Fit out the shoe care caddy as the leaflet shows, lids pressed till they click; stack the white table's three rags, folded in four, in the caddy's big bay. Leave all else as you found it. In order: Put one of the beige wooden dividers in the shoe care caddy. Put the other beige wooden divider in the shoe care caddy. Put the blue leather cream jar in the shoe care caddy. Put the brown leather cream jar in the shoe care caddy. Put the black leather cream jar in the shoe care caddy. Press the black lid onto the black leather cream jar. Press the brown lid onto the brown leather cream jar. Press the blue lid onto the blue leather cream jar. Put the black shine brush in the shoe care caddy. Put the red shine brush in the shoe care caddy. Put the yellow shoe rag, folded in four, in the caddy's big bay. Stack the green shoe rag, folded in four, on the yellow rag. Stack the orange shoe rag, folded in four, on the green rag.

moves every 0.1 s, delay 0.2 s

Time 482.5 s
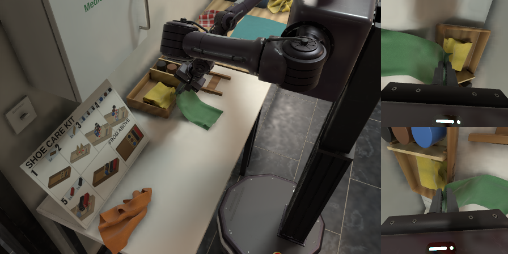C548 R497730524445583488581549469009e591639573 L489729505457586525419450532004e496622432

R500499500 L500499499501500501500
R499499500501500501500 L499499500
R496497502501499503500 L497497502501499503500
R493495503501498505500e500497501 L494495504501498506500
R490493506501497508500 L491494506501497508500
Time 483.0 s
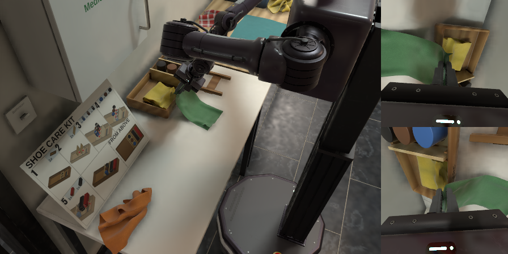C548 R497730524444582488581551470009e591639573 L488729506455586526420449531004e496622432

R487492508501496509500 L489493507501496509500
R487493509501496509500 L489492507501496509500
R487493508502497509500 L489493507502497509500
R487495506501498507500 L487495506502498507500e508502511
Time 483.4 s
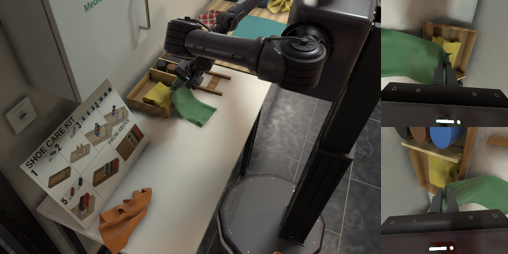C548 R491727528436575486576560474009e593638573 L484727509444579525425439527004e498624437

R486496506501498506500 L487496505501498506500
R485498506501498505500 L486497506501498504500
R486499506500499503500 L486499506501499503500e502508501
R486499506500499503500 L486500506501500503500e500511497
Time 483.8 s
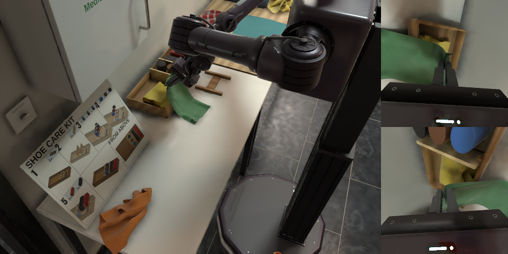C548 R485726531429568485570568478009e593639573 L478725512436573524431432523004e501624441

R486499506501499503500 L487500505502500503500
R486500505501499503500 L486499505502500503500
R486500505501500503500 L486500506501500503500e501506501
R487501505 L486500505501500503500e502510500
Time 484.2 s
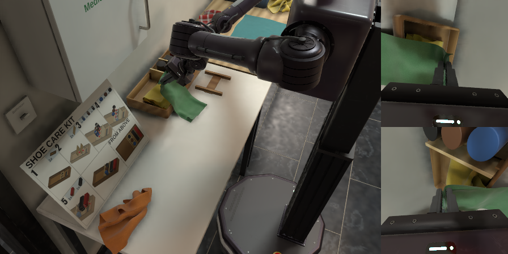C548 R478726534426565484567571480009e590640572 L472725515433570525434428521004e501628441

R486500505501501502500 L486500504501500503500e501508499
R485499505501501503500 L485500504501501503500
R487500504501501503500 L486500504501501503500
R489500503 L489500504501501502500
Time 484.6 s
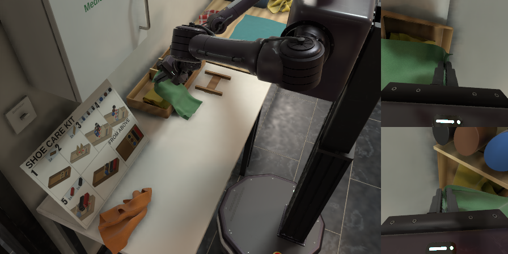C548 R472727537424563485564574480009e586642570 L465726518430567525437426521004e502630441

R491500503500500502500 L491500503501500502500
R495499501 L495499501e501507499
R499499500 L499499500e499507496
hold
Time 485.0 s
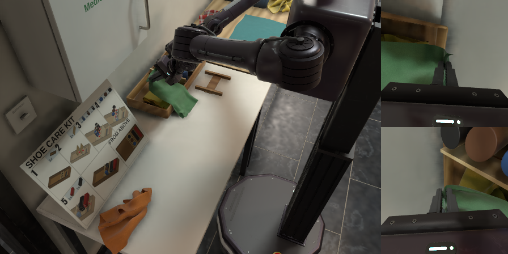C548 R467727539422560486562576480009e583644568 L460726520428564527439423520004e503632442

L500499498
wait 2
R500499499
R499499499 L499499499
R497499500501500501500e493499497 L497499500
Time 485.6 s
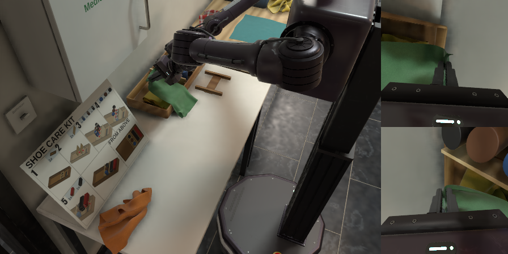C548 R466727539421560486562576480009e583644568 L460726521428564527439423520004e502633440

R494498501501501501500 L495499501501501501500
R491498502 L493499502
R490498502500501501500 L490499502500501501500
R490498503501501502500 L490499502
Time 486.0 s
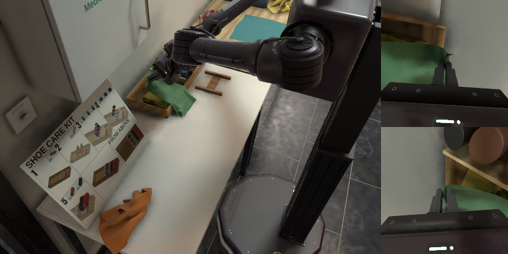C548 R465727540421560487561577480009e581644568 L458726521428564527440423520004e502633441

R490498503 L490499503501500501500e503506502
R489497503 L490499503501501502500e503510501
R490497503500501501500 L490499502e503508501
R492498502 L492499501e503506502
